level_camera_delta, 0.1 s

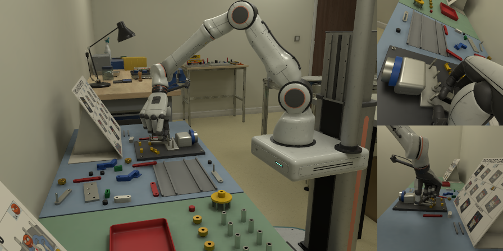R -109 422 1264, 7 100 0, -22 1 -98, 6, tips 24 47 155, 25 84 157, 9 65 89, -14 61 80, -32 59 72. Base. Camera 1264, -1 28 96, 100 2 0

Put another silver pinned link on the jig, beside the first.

R499499499500500500502t500500500i499505502m500500500r500500500l500500500 B500500500
